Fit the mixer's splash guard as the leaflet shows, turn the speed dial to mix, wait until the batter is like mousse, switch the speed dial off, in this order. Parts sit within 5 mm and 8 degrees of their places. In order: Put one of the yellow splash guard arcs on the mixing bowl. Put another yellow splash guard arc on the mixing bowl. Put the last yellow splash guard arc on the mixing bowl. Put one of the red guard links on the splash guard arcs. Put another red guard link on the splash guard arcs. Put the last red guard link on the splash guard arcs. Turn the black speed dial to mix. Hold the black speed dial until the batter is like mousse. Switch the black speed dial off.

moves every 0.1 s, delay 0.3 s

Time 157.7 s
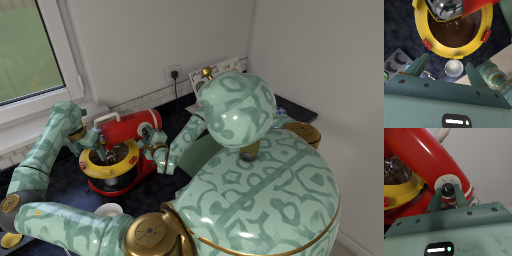C538 R452660451452505588538411526030e526624445 L408659413504598520598500481091e407622330

hold
hold
hold
hold
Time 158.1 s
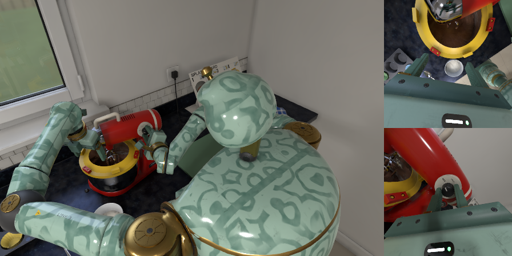C538 R452660451453505588535410524041e525623445 L408659413504598520598500481091e407622330

R500500500
hold
hold
hold
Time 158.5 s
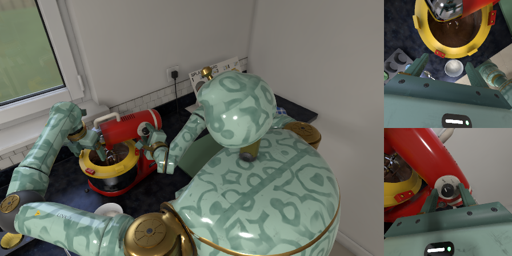C538 R451660451452506588535410525050e526623445 L408659413504598520598500481091e407622330

R504500495
R507500488
R511499481499500500500e501510500
R514497476498500499500
